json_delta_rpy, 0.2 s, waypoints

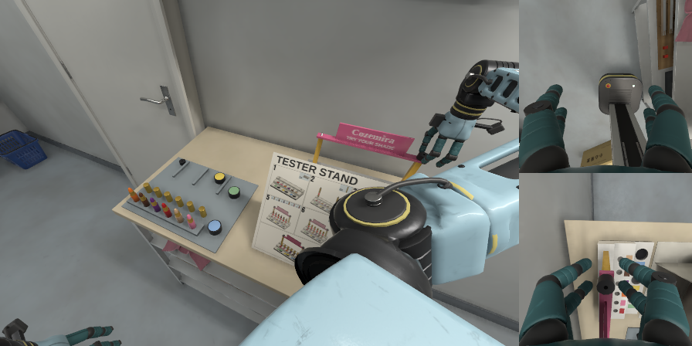R 12 -745 217, 0 0 -100, -29 96 0, 36, tips 19 -26 131, 19 26 131, -19 27 131, -19 -27 131. L 383 149 62, 0 0 -100, 0 -100 0, 112, tips 19 66 131, 19 -66 131, -19 -66 131, -19 66 131. Base. Head -50 45. Camera 103 -65 606, 45 -55 -70, -77 -64 0

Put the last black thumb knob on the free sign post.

{"right": {"position": {"x": -0.2, "y": -0.4, "z": 73.0}, "thumb": {"thumb_x": 0.0, "thumb_y": -0.6, "thumb_z": -0.2}, "index": {"index_x": 0.0, "index_y": 0.4, "index_z": 0.1}, "middle": {"middle_x": 0.0, "middle_y": -0.6, "middle_z": 0.0}}, "left": {"position": {"x": 0.2, "y": -0.1, "z": 0.0}, "rotation": {"roll": -0.1, "pitch": 0.0, "yaw": 0.0}}, "base": {"forward": -0.7, "left": -0.2, "turn_left": 0.0}}
